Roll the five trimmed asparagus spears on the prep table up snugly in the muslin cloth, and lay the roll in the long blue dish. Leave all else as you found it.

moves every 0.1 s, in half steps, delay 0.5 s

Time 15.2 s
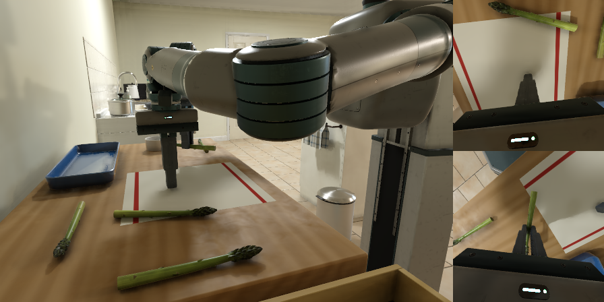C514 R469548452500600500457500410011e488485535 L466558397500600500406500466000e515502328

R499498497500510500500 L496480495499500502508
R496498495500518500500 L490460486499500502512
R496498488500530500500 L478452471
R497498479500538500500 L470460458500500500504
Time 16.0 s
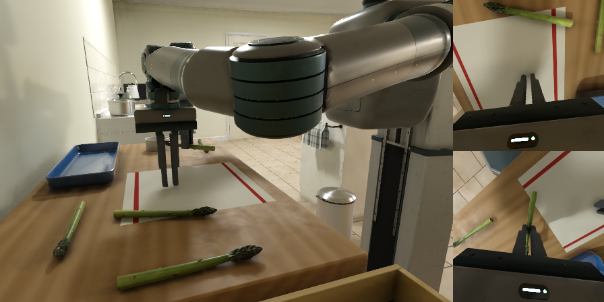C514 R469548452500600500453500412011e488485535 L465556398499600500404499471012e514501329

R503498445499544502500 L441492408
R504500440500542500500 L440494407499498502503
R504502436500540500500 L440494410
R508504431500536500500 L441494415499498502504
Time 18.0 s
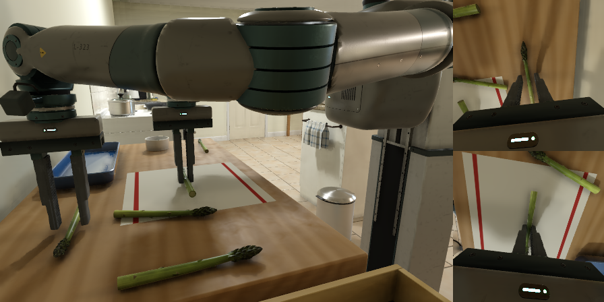C514 R474557401500600500404500472011e486490486 L433556352500600500405500470032e514494326

R501498503500500500500
R502500504
R502502504
R502504504
R502504504
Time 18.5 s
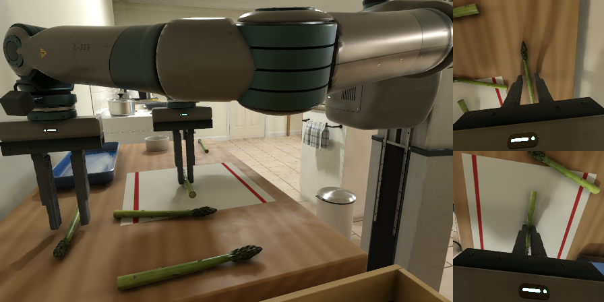C514 R474557401500600500404500473011e486491486 L433557352500600500405500470032e514494326

R501504503
hold
R502502501
R503502502
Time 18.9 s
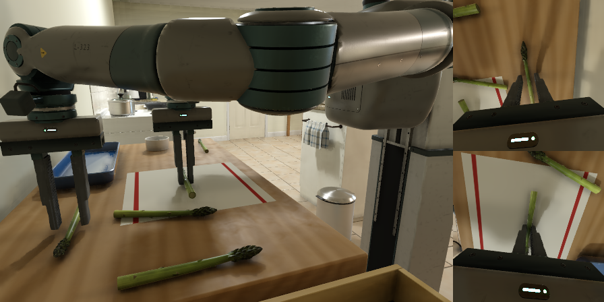C514 R474558401500600500404500473011e486491486 L433556353500600500405500470032e514494326

R503504502
hold
R502498501
R503498502
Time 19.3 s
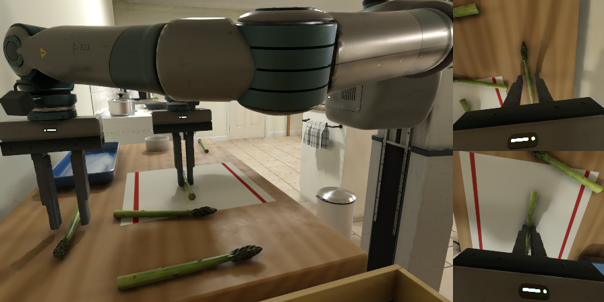C514 R474559401500600500404500473011e486491486 L433556353500600500405500470032e514494326

hold
hold
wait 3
L503500502
L505506503
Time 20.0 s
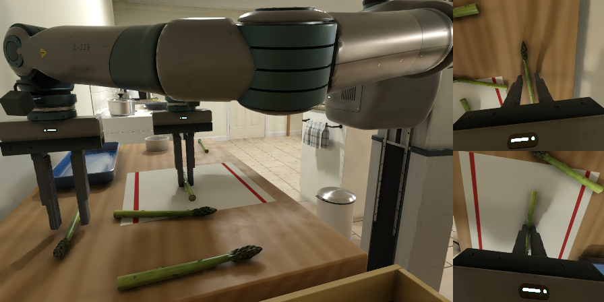C514 R474559401500600500404500473011e486492486 L433557353500600500405500470032e514494326

L505510503
L503510502
L503508502
L503506502
L502504501
L502504501
L502504501
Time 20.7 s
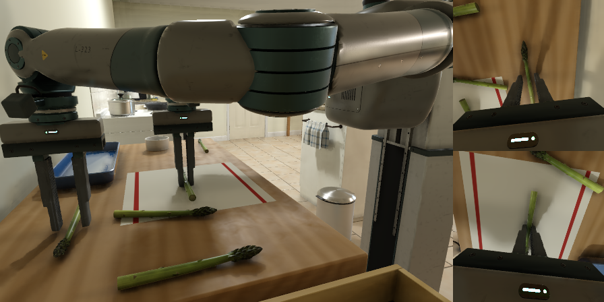C514 R474559401500600500404500473011e486492486 L433558353500600500405500470032e514495326

L503498502
L502498501
hold
hold
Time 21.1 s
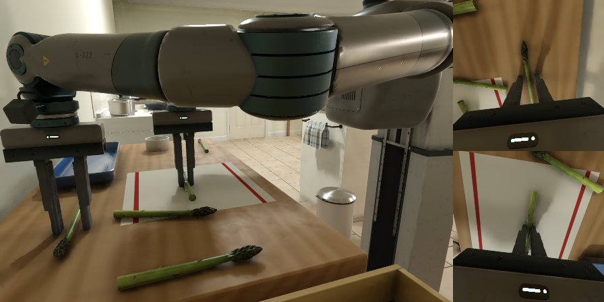C514 R474559401500600500404500473011e486492486 L433559353500600500405500470032e514496326

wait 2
R502498501500500500505 L503498502500500500497
hold
L505496503500500500497
hold
L503496502499500502497
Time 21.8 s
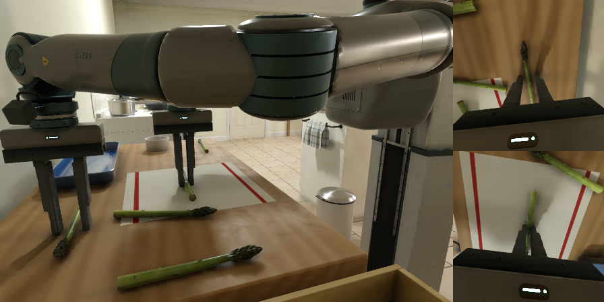C514 R474559401500600500404500473011e486492486 L433559353500600500405500470032e514496326

hold
R502498504500500500508 L502496501500500500497
hold
L502498504500500500497
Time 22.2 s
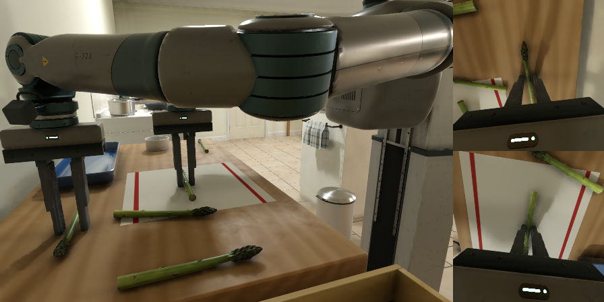C514 R474559401500600500404500473016e486492486 L433559353500600500405500470026e514496326

R502496501 L502498504
L503498502500500500497
hold
L502496501500500500497
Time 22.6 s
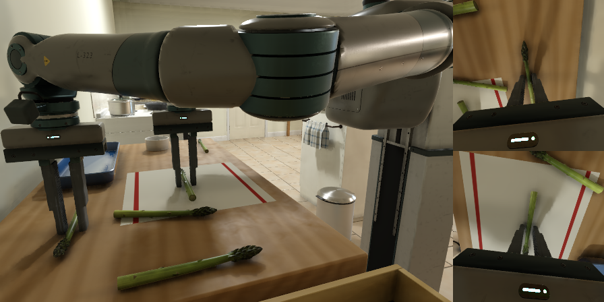C514 R474559401500600500404500473024e486492486 L433559353500600500405500470020e515496326

hold
L502496504500500500497
hold
L503498502
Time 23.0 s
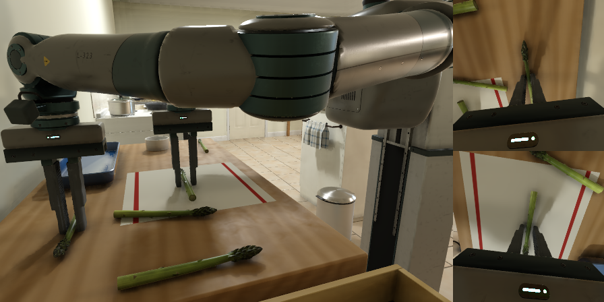C514 R474559401500600500404500473024e486492486 L433559353500600500405500470014e515496326

hold
hold
R502474508 L503490502
R501454517500500500505 L505484503
R501444542 L509474511
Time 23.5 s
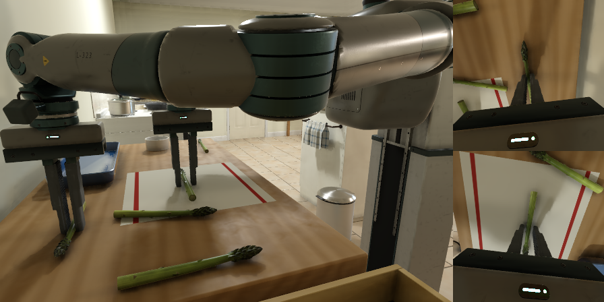C514 R474559401500600500404500473024e486492486 L433559353500600500405500470010e515496326

R505454568 L513468521
R508468599 L521464533
R508478621500500500506 L529464546
R509488631 L537472553
R511492632 L540482555
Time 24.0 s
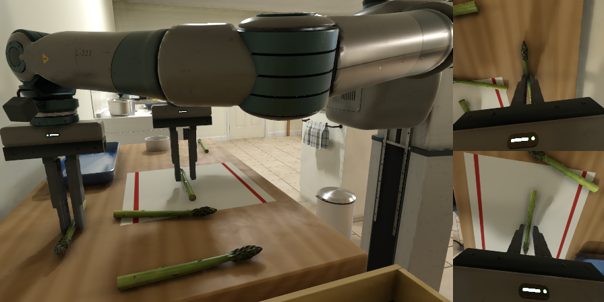C514 R474554403500600500404500473024e485490487 L433558353500600500405500470010e515495326

R512496630501502498500 L540490555
R512498630 L540494555
R509500634 L542498557
R508500635 L543500558
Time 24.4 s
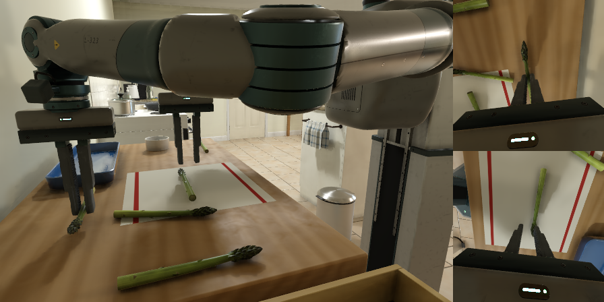C514 R474549419499600500404499473030e484487501 L437553358500600500405500470010e515494325

R506500636500502500500 L543500558
R506500636 L545498559e494504508
R505500633 L546498557
R506500629501502498504 L544498556
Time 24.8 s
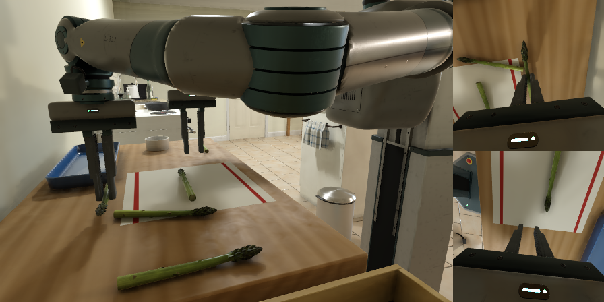C514 R475548441500600499404499474030e485487523 L443551368499600500405499470010e516495324

R504500623 L543498555501502498500
R503500618503502499497 L542500552
R503502610 L540502551
R504506602 L540502548
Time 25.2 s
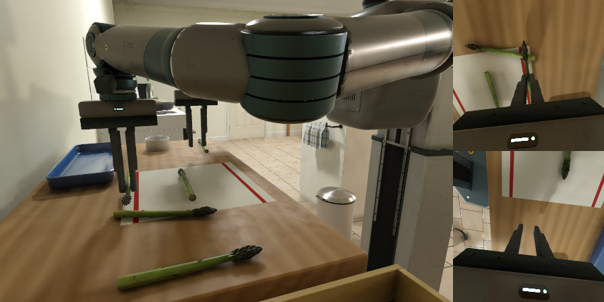C514 R476549464499600499403499474030e491487545 L450551377499600500405499470010e516496324

R508512585e550502562 L538504547
R508520568500502500500e543502550 L537506546
R507532548 L533514541
R505538532 L528522533
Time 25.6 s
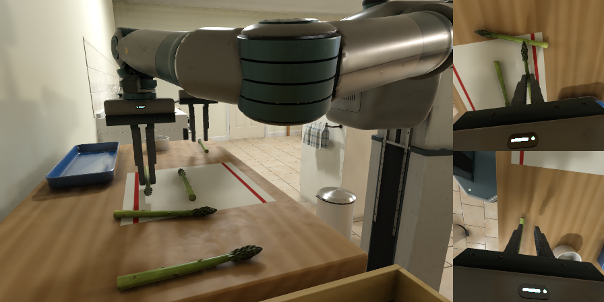C514 R476549485500600499403499475032e501487564 L457551387500600500404500471010e515497326

R503530517 L522524524
L517522518
hold
R503498499 L507506504
